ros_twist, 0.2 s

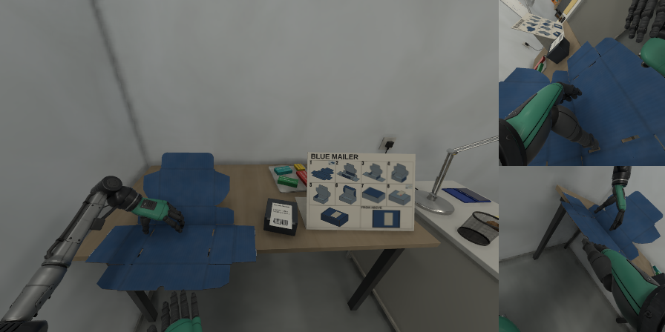R 293 127 739, 16 7 -99, 89 42 17, 28, tips 55 104 74, 26 141 100, 4 153 102, -17 145 97, -40 123 85. L 583 247 798, 10 -1 -99, -2 100 -1, 96, tips 15 10 124, 21 -104 125, 4 -104 125, -13 -105 121, -27 -101 104. Base. Camera 165 -8 1289, 86 -9 -50, -9 -100 2

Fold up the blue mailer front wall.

right_twist: {linear: {x: 0.062, y: 0.038, z: -0.144}, angular: {x: 0.00, y: 0.00, z: 0.00}}
right_gripper: {position: 0.028}
right_thumb: {thumb_x: 0.000, thumb_y: 0.000, thumb_z: 0.000}
right_index: {index_x: 0.000, index_y: 0.000, index_z: 0.000}
right_middle: {middle_x: 0.000, middle_y: 0.000, middle_z: 0.000}
right_ring: {ring_x: 0.000, ring_y: 0.000, ring_z: 0.000}
right_little: {little_x: 0.000, little_y: 0.000, little_z: 0.000}
left_twist: {linear: {x: 0.000, y: 0.001, z: -0.131}, angular: {x: 0.00, y: 0.00, z: 0.00}}
left_gripper: {position: 0.096}
left_thumb: {thumb_x: 0.000, thumb_y: 0.000, thumb_z: 0.000}
left_index: {index_x: 0.000, index_y: 0.000, index_z: 0.000}
left_middle: {middle_x: 0.000, middle_y: 0.000, middle_z: 0.000}
left_ring: {ring_x: 0.000, ring_y: 0.000, ring_z: 0.000}
left_little: {little_x: 0.000, little_y: 0.000, little_z: 0.000}
cmd_vel: {linear: {x: 0.000, y: 0.000}, angular: {z: 0.00}}
